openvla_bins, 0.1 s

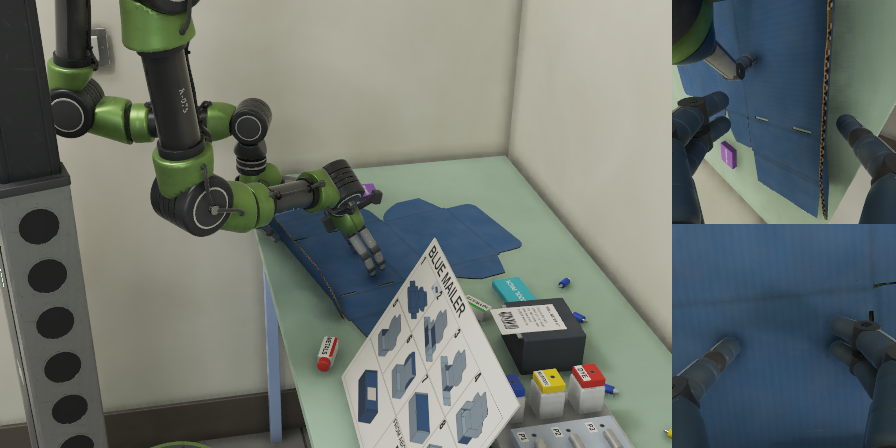R 59 67 1988, 37 74 56, 42 40 -81, 76, tips 0 -47 146, 12 46 147, -12 47 146. L -83 -11 1993, 59 63 50, -77 63 11, 91, tips 0 55 146, 12 -53 146, -12 -54 146. Base. Camera 1043, 0 -87 -48

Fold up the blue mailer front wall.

128 128 128 128 128 128 154 128 128 128 128 128 128 128 128 128 132 126 129 126 127 126 138 128 127 128 128 129 128 128 130 128 128 128 128
